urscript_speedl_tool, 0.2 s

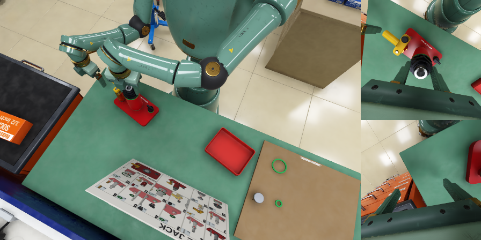R -392 804 527, 0 100 0, 81 0 -58, 110. L -191 691 400, 0 100 0, 97 0 -22, 51. Base. Camera 853, 1 93 37, 100 -1 0

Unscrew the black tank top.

speedl(in_tool([0.000, 0.000, 0.000, 0.00, 0.00, 0.00]), a=5) # right
rq_move(0) # right
speedl(in_tool([-0.001, 0.001, -0.001, 0.00, 0.00, -1.15]), a=5) # left
rq_move(158) # left
set_base([0.000, 0.000, 0.00])
